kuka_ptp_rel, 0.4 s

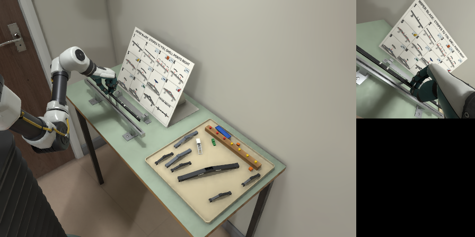R joints 21 8 90 -26 -92 48, 490 -373 142, -8 -6 -99, 55 -83 0, 3, tips 15 38 124, 24 55 126, 6 55 125, -10 42 56, -22 42 51. Torso joints 451. Base. Camera -538 -566 916, 73 -7 -68, -10 -99 0

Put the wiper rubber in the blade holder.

PTP_REL {A1 -1.41, A2 -0.73, A3 -2.39, A4 -0.75, A5 3.33, A6 1.84}
GRIP(0.0)
